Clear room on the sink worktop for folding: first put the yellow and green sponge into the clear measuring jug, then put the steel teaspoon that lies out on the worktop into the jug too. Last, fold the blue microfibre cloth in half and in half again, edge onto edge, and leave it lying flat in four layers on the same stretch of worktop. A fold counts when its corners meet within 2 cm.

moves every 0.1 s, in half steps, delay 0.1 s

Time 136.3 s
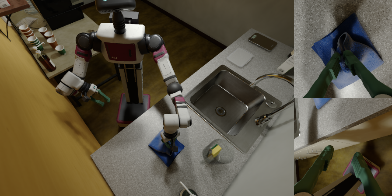C559 R440681347563575481423561484038e384689383 L531700290511597476409500459004e539665359

L511516488
L503504497
L499500501499500499500
hold
L500498500
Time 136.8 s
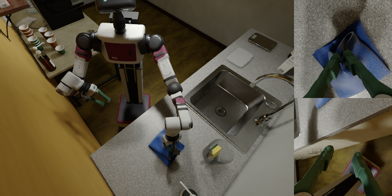C559 R440681347563575481423561484038e384689383 L534704287512595473409500459004e539666360

hold
hold
hold
hold
L499496501497500500500
L497494503496500499500
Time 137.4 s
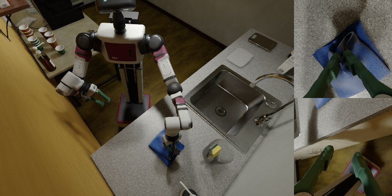C559 R440681347563575481423561484038e384689383 L534704287512595472409500459004e539667360

L497492503494500497500
L496492504494500497500
L496492504494500497500
L496492504494500497500
L496492507496500499500
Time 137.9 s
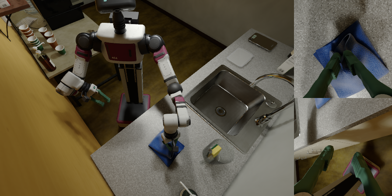C559 R440681347563575481423561484038e384689383 L533701288514593467409500459004e540670362

L496490507496500499500
L497490506494500497500
L497494506
hold
hold
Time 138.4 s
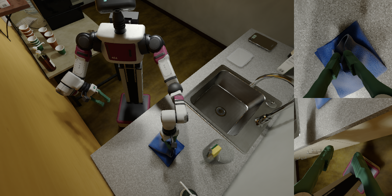C559 R440681347563575481423561484038e384689383 L532699290516592463409500459004e541672363

L499498499
L499498499497502500500
hold
L501500501500500500500
hold
